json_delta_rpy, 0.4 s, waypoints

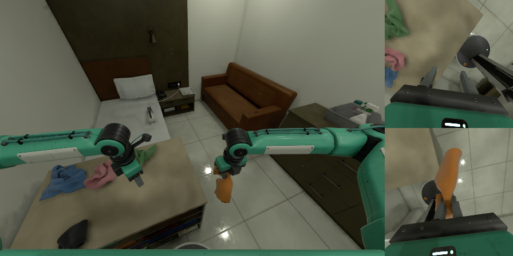R 413 -143 1122, 0 1 -100, 30 -95 -1, 15. L 377 217 1172, -1 0 -100, -74 -67 1, 60. Base. Head 0 42. Camera 139 1 1642, 74 0 -67, 0 -100 0

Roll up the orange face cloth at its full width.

{"right": {"position": {"x": 0.2, "y": -0.8, "z": -0.1}, "grip": 0.09}, "left": {"position": {"x": 0.2, "y": -0.8, "z": 0.2}}, "base": {"forward": -9.9, "left": -6.0, "turn_left": -14.1}, "head": {"pan": 0.1, "tilt": 0.0}}
